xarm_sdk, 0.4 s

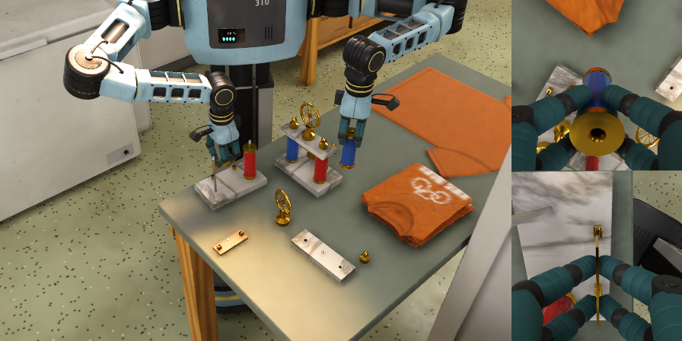R 275 -87 79, 0 0 -100, -89 -45 0, 0, tips 19 -5 130, 19 7 130, -19 7 130, -19 -5 131. L 406 208 220, 0 0 -100, 91 -42 0, 7, tips 19 12 130, 19 -12 130, -19 -12 130, -19 12 130. Base. Camera 1320 -154 985, -73 11 -67, 15 99 0
right.set_servo_cartesian([275.1, -87.2, 78.5, 179.8, 0.1, -63.2])
right.set_gripper_position(0)
right.move_thumb(18.8, -5.2, 129.8)
right.move_index(18.6, 6.6, 130.1)
right.move_middle(-18.6, 6.6, 130.3)
right.move_ring(-18.6, -5.2, 130.5)
left.set_servo_cartesian([406.0, 208.0, 220.4, 180.0, 0.0, 65.1])
left.set_gripper_position(54)
left.move_thumb(18.7, 11.8, 130.0)
left.move_index(18.6, -11.5, 129.9)
left.move_middle(-18.6, -11.8, 130.0)
left.move_ring(-18.6, 12.3, 130.0)
base.move(0.0, 0.0, 0.0)

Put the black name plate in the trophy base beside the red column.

right.set_servo_cartesian([272.8, -88.7, 65.6, 179.8, 0.1, -63.2])
right.move_thumb(18.8, 9.8, 121.8)
right.move_index(18.6, -18.5, 113.7)
right.move_middle(-18.6, -19.5, 114.0)
right.move_ring(-18.6, 21.0, 113.1)
left.set_servo_cartesian([405.9, 208.0, 220.5, 180.0, 0.0, 65.1])
left.set_gripper_position(0)
left.move_thumb(17.1, 0.2, 125.0)
left.move_index(22.6, 8.5, 119.9)
left.move_middle(-14.6, 9.2, 119.0)
left.move_ring(-15.6, -10.6, 118.0)
base.move(-0.2, 0.0, 0.0)
